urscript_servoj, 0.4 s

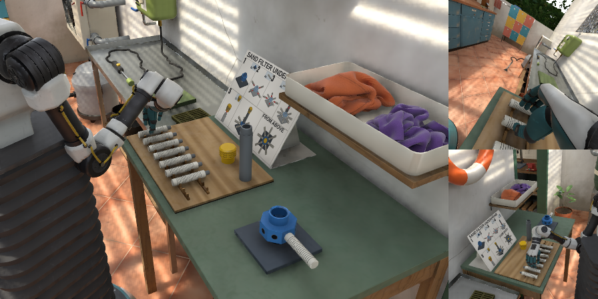R joints 14 -4 109 39 -101 -41, 438 -72 88, -8 21 -97, 51 85 14, 36, tips 15 21 124, 21 72 125, 5 72 125, -12 73 122, -28 75 109. Torso joints 430. Base. Camera -495 -1099 832, 68 51 -53, 59 -80 -1
servoj([0.2412, -0.0723, 1.9082, 0.6878, -1.7579, -0.7072])
rq_move(159)
set_thumb([0.015, 0.021, 0.124])
set_index([0.021, 0.072, 0.125])
set_middle([0.005, 0.072, 0.125])
set_ring([-0.012, 0.073, 0.122])
set_little([-0.028, 0.075, 0.109])
set_torso([0.430])
set_base([0.000, 0.000, 0.0000])

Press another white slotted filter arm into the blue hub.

servoj([0.2306, -0.0663, 1.9271, 0.6959, -1.7598, -0.7026])
set_index([0.021, 0.073, 0.125])
set_base([0.037, 0.015, 0.0610])
